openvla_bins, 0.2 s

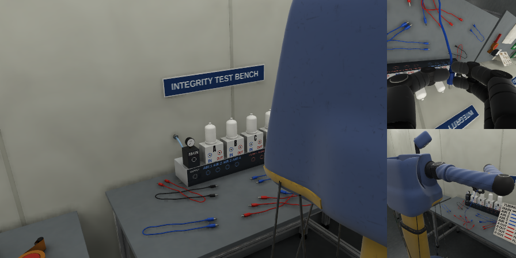R 467 -110 1371, -58 78 25, -66 -26 -71, 3, tips 0 -15 159, 15 9 160, -15 13 160. Base. Camera 799, -6 -94 -32

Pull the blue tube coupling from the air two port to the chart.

128 128 128 128 128 128 0 128 125 131 128 130 130 128 130 130 128 128 128
